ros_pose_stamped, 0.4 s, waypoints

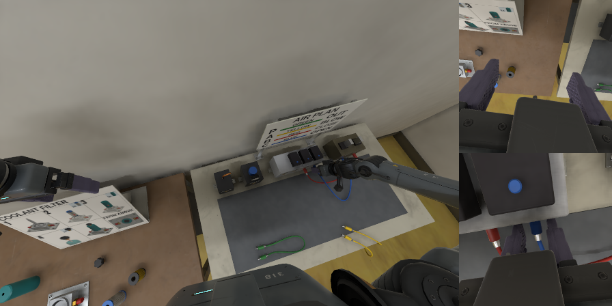R 342 -514 58, 27 3 -96, 9 -100 0, 31. L 331 348 490, 0 0 -100, 0 -100 0, 94. Base. Head -11 69. Camera 215 -10 857, 36 -7 -93, -19 -98 0
right_pose: {position: {x: 0.3416, y: -0.5143, z: 0.0575}, orientation: {x: -0.989, y: -0.045, z: -0.138, w: 0.007}}
right_gripper: {position: 0.0307}
left_pose: {position: {x: 0.3308, y: 0.3481, z: 0.4899}, orientation: {x: -1.000, y: 0.000, z: 0.000, w: 0.000}}
left_gripper: {position: 0.0940}
base: {forward: 0.0000, left: 0.0000, turn_left: 0.000}
head: {pan: -0.188, tilt: 1.200}

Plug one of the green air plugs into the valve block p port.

right_pose: {position: {x: 0.2968, y: -0.4773, z: 0.0944}, orientation: {x: -0.985, y: -0.101, z: -0.138, w: 0.014}}
left_pose: {position: {x: 0.3304, y: 0.3482, z: 0.4900}, orientation: {x: -1.000, y: 0.000, z: 0.000, w: 0.000}}
